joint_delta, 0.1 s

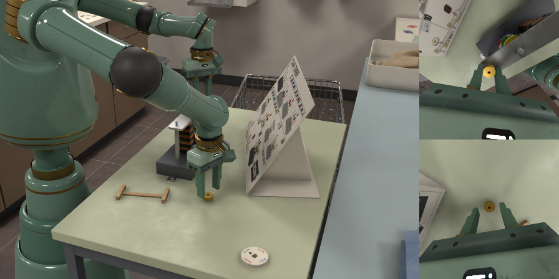R joints 79 54 -113 98 -124 67 -92, 413 -317 36, 0 0 -100, -83 -55 0, 46. L joints 70 8 -75 82 105 -120 -152, 464 -3 166, 1 0 -100, -99 -14 -1, 26. Torso joints 411. Base. Camera 189 -1278 662, 20 87 -44, 97 -23 0

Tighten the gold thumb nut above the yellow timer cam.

R500500500500500500500500 L499500502499502496478494 B500500500
